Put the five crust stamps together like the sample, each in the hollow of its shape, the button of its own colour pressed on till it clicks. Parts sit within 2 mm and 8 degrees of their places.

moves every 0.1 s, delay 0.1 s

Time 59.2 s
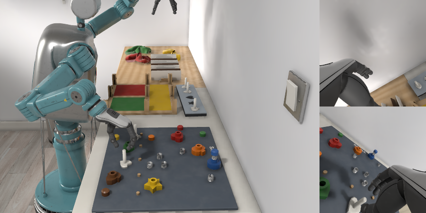C524 R470646483508600500597492476032t515523624i521570625m504571625e383625520 L508565688500600499403500475096t515512623i521394624m504394625e450565725

R500508499
R500506500
R500504500
R499502500
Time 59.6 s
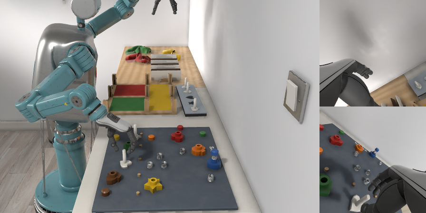C524 R470649483508600499597492476032t515523624i521570625m504571625e383626521 L508565688500600499403500475096t515512623i521394624m504394625e450565725

hold
hold
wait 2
R500502500
R501504500
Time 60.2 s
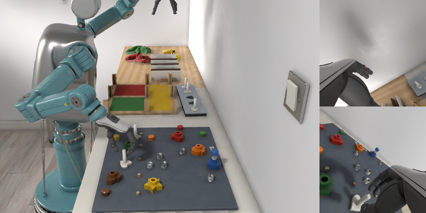C524 R469649483508600499597492476032t515523624i521570625m504571625e383626521 L508565688500600499403500475096t515512623i521394624m504394625e450565725

R501506500
R501508500
R501510500e501506503
R501509501
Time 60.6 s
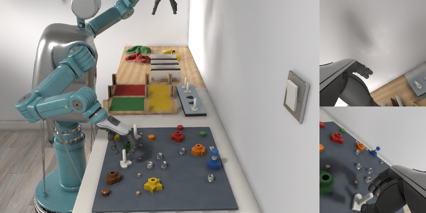C524 R470652483508600499597492476032t515523624i521570625m504571625e383628522 L508565688500600499403500475096t515512623i521394624m504394625e450564725

R501507501
R501504501
R501502500
hold
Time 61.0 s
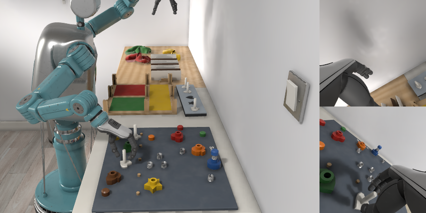C524 R470654483508600499597492476032t515523624i521570625m504571625e383629522 L508565688500600499403500475096t515512623i521394624m504394625e450564725

R499500500
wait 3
Rt500502500i500498500m500497500
Rt500505500i500496500m500495500
Ri500496500m500495500
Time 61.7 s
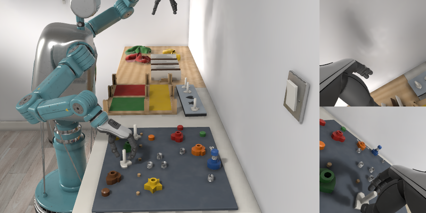C524 R470654483508600499597492476030t515524624i521569625m504569625e383629522 L508565688500600499403500475096t515512623i521394624m504394625e450564725

Rt500504500i500495500m500494500
Rt500503500i500495500m500494500
Rt500503500i500495500m500494500
Rt500503500i500495500m500494500
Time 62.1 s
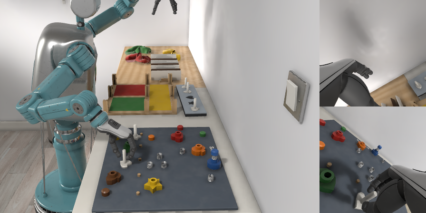C524 R470654483508600499597492476019t515529624i521563625m504562626e383629522 L508565688500600499403500475096t515512623i521394624m504394625e450564725

Rt500503500i500495500m500494500
Rt500504500i500495500m500494500
Rt500504500i500495500m500494500
Rt500504500i500495500m500494499
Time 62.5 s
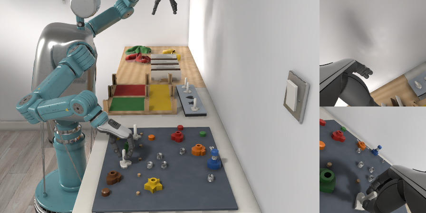C524 R470654483508600499597492476008t516533624i521557625m504555626e383629522 L508565688500600499403500475096t515512623i521394624m504394625e450564725

Rt499500500i500499500m501499500
Rt500504499i500497499m501499499
Rt500507498i499496498
Rt501507498
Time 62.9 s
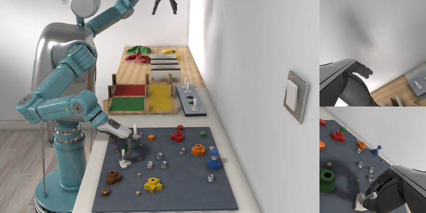C524 R470654483508600499597492476005t515534624i521556626m504552625e383629522 L508565688500600499403500475096t515512623i521394624m504394625e450564725

Rt501508498i499495498m500497499
Rt501507498i500494498
hold
hold
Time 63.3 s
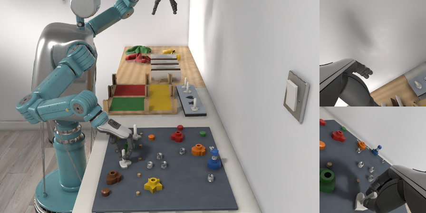C524 R470654483508600499597492476004t515535624i521556625m504552625e383629522 L508565688500600499403500475096t515512623i521394624m504394625e450564725

hold
R501497500
R501493501
R501487501
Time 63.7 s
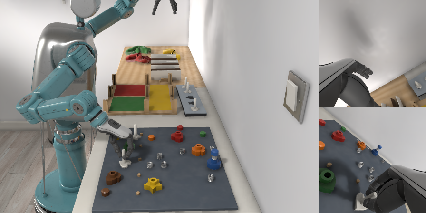C524 R470654483508600499597492476004t515535624i521555625m504552625e383628522 L508565688500600499403500475096t515512623i521394624m504394625e450564725

R501481500
R501474500e505491493
R502470503
R508465510500499500500
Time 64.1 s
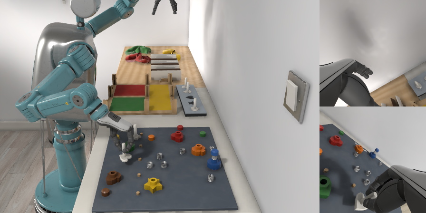C524 R470645484508600499597492476004t515535624i521555625m504552625e384624519 L508565688500600499403500475096t515512623i521394624m504394625e450564725

R513464517500498501500
R519469526500497500500e515488489
R524478533500496500500
R529487538500496500500t502508498
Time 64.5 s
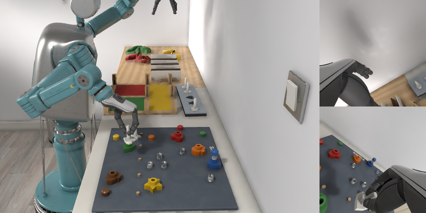C524 R477631492508600499597492479004t515535624i521555625m504552625e390619515 L508565688500600499403500475096t515512623i521394624m504394625e450564725

R532495541500495500500t502509498i499494498e521492490
R534498541500494500500t502510497i499493498m500497499
R534498541500494500500t502510497
R533498542501494500500e529490491
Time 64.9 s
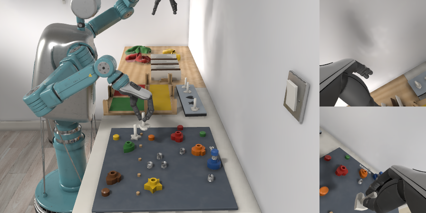C524 R490629509507600499599493486003t516535624i521556626m504551625e400614510 L508565688500600499403500475096t515512623i521394624m504394625e450565725

R532500543501494499500i499492497m500497498
R533500543500494499500
R533501542500494500500
R533500543500494500500e540486497
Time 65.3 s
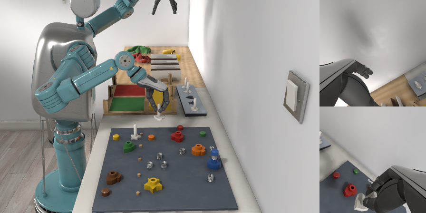C524 R504629527507600500600493495003t516535624i521555626m504551625e414608507 L508565688500600499403500475096t515512623i521394624m504394625e450564725

R532500544500494499500
R527500547500494499500
R522500549500494500500
R518499553500494500500
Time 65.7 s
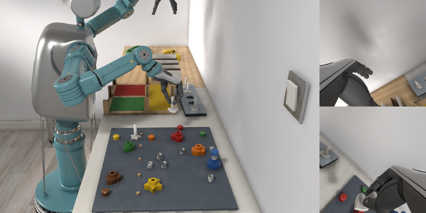C524 R516629546507600501600493503003t516535624i521555626m504551625e431602508 L508565688500600499403500475096t515512623i521394624m504394625e450564725

R517499555501494500500t500510497i500492497m500499500
R516500557501493500500
R516501557500493500500
R515501555500494499500
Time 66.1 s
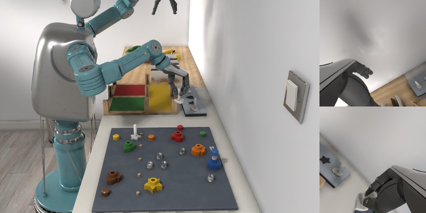C524 R523629569506600502599493513003t516536624i521555626m504551625e449594513 L508565688500600499403500475096t515512623i521394624m504394625e450564725

R513501553500494499500
R512500551500493500500
R512500549500494500500e535486527
R512500547500494500500
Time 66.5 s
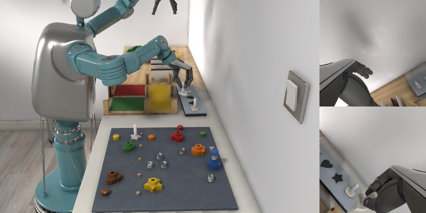C524 R529629591506600502597494522003t515536624i521555626m504551625e465589524 L508565688501600499403500475096t515512623i521394624m504394625e450564725

R511500546500494500500
R510500545501494500500
R511500542501495499500e524492531
R511501539500496499500
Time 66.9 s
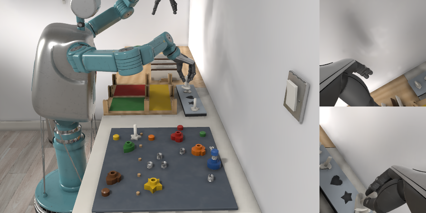C524 R533629610506600502595494529003t515536624i521555626m504551625e477585537 L508565688500600499403500475096t515512623i521394624m504394625e450564725

R510503536500496500500
R508510530500497500500
R507516525500498499500
R506520521
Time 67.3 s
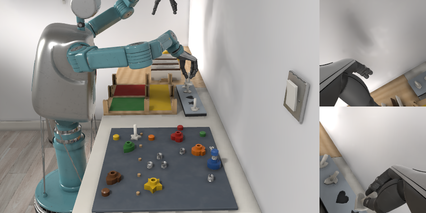C524 R537632624506600502594494534003t515536624i521555626m504551625e484585548 L508565688500600499403500475096t515512623i521394624m504394625e450564725

R504520518501499500500
R503520513501499500500
R502520509e504506508
R501519506
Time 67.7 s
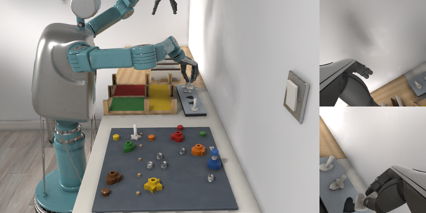C524 R539641631506600503593493535003t515536624i521555626m504551625e487589553 L508565688500600499403500475096t515512623i521394624m504394625e450564725

R501518502
R501516500
R501513500
R501509500
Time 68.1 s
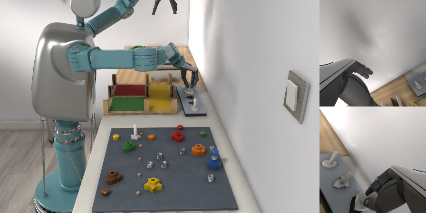C524 R540648632506600503593493535003t515536624i521555626m504551625e487592554 L508565688500600499403500475096t515512623i521394624m504394625e450564725

R500508500
R500506500
R500503499t502509497
R500501499
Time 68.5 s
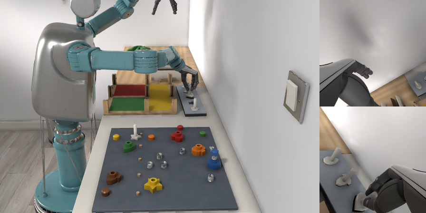C524 R540651632506600503593493535003t515536624i521555626m504551625e487593554 L508565688500600499403500475096t515512623i521394624m504394625e450564725

hold
hold
R500501500500499499500
R500502500500498499500
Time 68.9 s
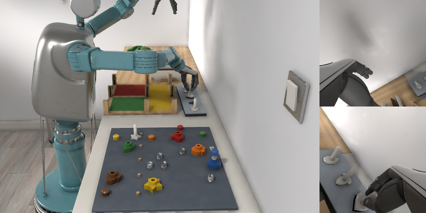C524 R540651632506600503593493535003t516536624i521555626m504551625e487593554 L508565688500600499403500475096t515512623i521394624m504394625e450564725

R500503500500498499500
R500502501500498498500
R500502501
R500502500
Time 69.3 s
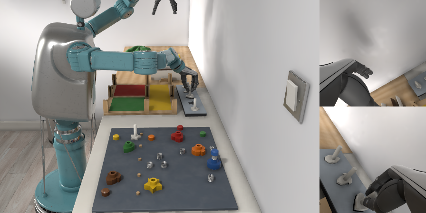C524 R540652632509600503592491538003t516536624i521555626m504551625e487594553 L508565688500600499403500475096t515512623i521394624m504394625e450564725

R500502499
R501502500
R501502500
R500502500
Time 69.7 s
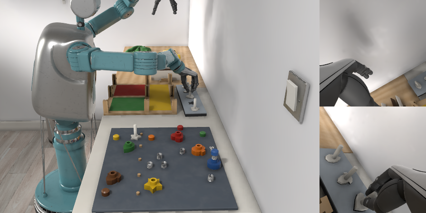C524 R540653632509600503592491538003t516536624i521555626m504551625e487594553 L508565688500600499403500475096t515512623i521394624m504394625e450564725

R500502500
R500503500
hold
R500501500
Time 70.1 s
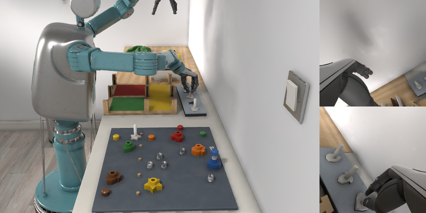C524 R540654632509600503592491538003t516536624i521555625m504551625e487595553 L508565688500600499403500475096t515512623i521394624m504394625e450564725

R500501500
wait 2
Rt501505499i500496499
Rt500499500i500499500m500499500
Ri500501500m500501500
Rt500498500i500502500m500502500
Rt500498500i500503500m500503500
Rt500497500i500503500m500504500
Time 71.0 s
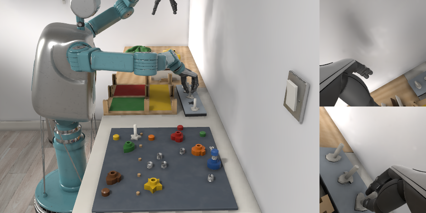C524 R540654632509600503592491538007t516533624i522557626m504553625e487595553 L508565688500600499403500475096t515512623i521394624m504394625e450564725

Rt500492500i500509500m500513500
Rt500488500i499512500m500516500
Rt500492500
Rt500497500
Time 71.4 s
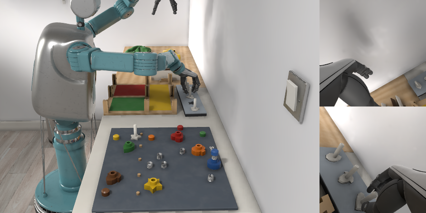C524 R540654632509600503592491538030t515523624i521568626m504568625e487595553 L508565688500600499403500475096t515512623i521394624m504394625e450564725

hold
hold
R500499500
R499496500
R499490500
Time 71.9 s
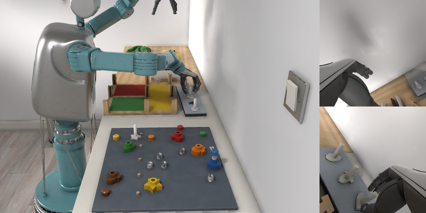C524 R540653632509600503592491538032t516524624i521570626m504570625e487595553 L508565688500600499403500475096t515512623i521394624m504394625e450564725

R499483501
R500478501e499486500
R500478500
R500481499
